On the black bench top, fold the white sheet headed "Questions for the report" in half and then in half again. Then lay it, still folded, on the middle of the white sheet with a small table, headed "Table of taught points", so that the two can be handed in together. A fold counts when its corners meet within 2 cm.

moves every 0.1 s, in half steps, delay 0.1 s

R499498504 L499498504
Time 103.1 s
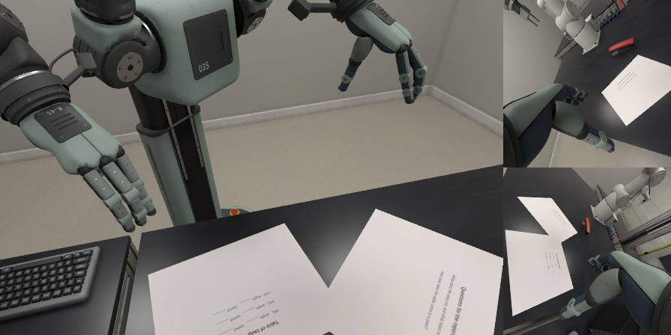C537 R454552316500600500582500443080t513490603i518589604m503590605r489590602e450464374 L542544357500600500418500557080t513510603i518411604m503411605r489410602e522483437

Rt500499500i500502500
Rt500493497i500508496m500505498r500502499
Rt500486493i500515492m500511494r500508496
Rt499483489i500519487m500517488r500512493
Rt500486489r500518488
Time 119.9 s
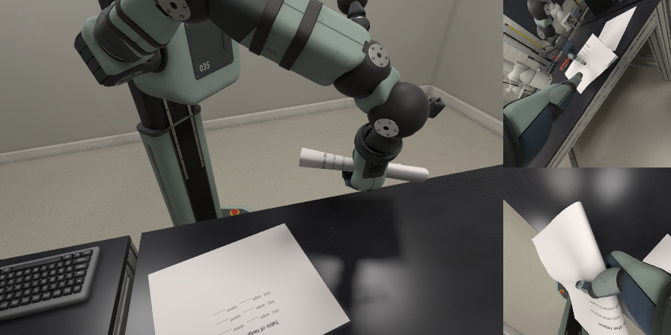C537 R541584364490542590504591458001t513534604i517547605m503548605r490542602e479505348 L553570424500600499499501600024t547413562i522379581m504374589r485378582e550508516

R496522499525500501500
R497534487513500499500t500499500 Lm500501500
R500542479 Lm500497497
R499544473
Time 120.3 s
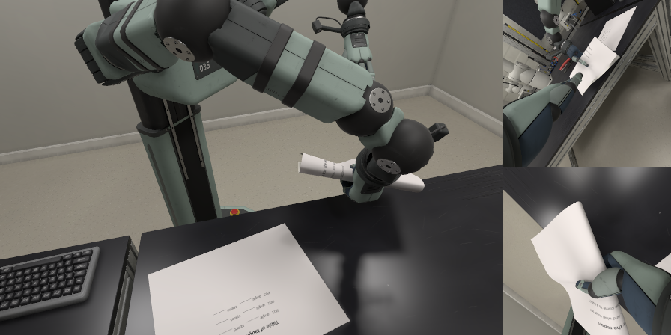C537 R541590362490531595504595469001t512533604i517547605m503548605r490542602e480515345 L552570424500600499499501600023t547413562i522379581m504375591r485378582e550508516

R501542467
R501538465 Lm500500499
R501534465496500499500 Lm500500499
R499530466492500500500
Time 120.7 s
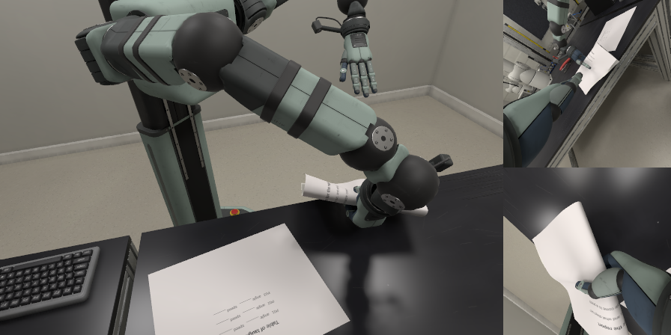C537 R542599355490532594504595468002t512533604i517546605m503548605r490542602e483524345 L553570424500600499499501600024t547413562i522379581m504374589r485378582e550508516

R498526468488500499500 Lm500501500
R499522473486500498500 Lm500497496
R500518477480500498500
R500512484474500497500i500501500
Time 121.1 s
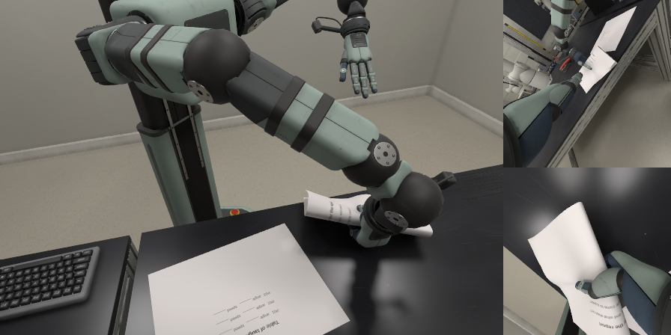C537 R542604349490542590505591458002t512533604i517546605m503548605r490542602e484527347 L552570424500600499499501600023t547413562i522379581m504375590r485378582e550508516

R498506491468500495500
R497504495466502497500
R497502495464500496500
R499504498464500496500t500501500i500499500
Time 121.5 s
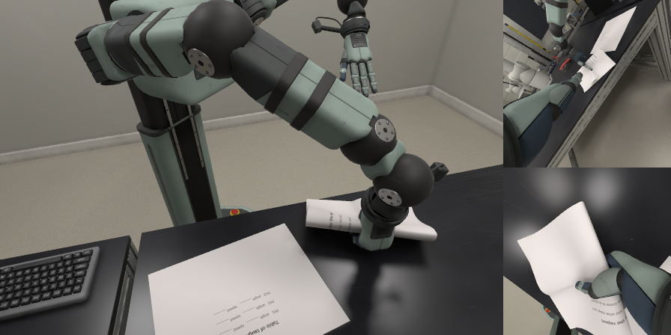C537 R543606347492562578507578438002t512533604i517547605m503548605r490542602e485517350 L552570424500600499499501600024t547413562i522379581m504374589r485378582e550508516

R498504499464500496500t500502500
R498504501468500497500 Lm500501500
R496502501473500499500t500501500 Lm500497496
R496502499480500498500
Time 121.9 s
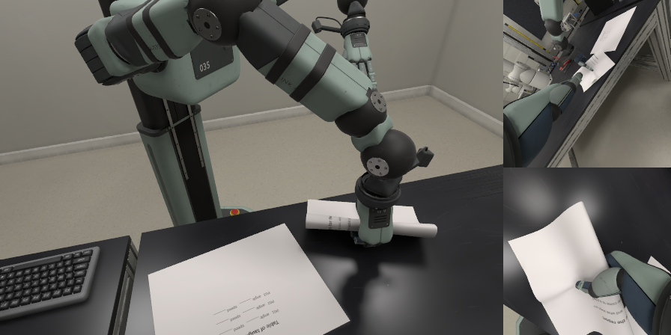C537 R543608346493579561508562422000t512533604i517547605m503546604r490542602e488510357 L553570424500600499499501600023t547413562i522379581m504375591r485378582e550508516

Rr500499500
R498500499 Lm500497496
hold
Lm500501500
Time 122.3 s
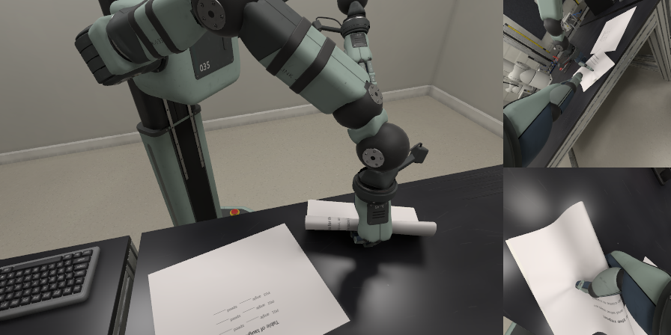C537 R543608346494581558509558419000t512533604i517547605m503546604r490542602e488509358 L553570424500600499499501600024t547413562i522379581m504374589r485378582e550508516

R498500501496500499500t500499500 Lm500497497
R497498503486500498500
R499498504476500497500r500501500
R499500504469500498500t500499500i500501500m500502501r500503500 Lm500500499
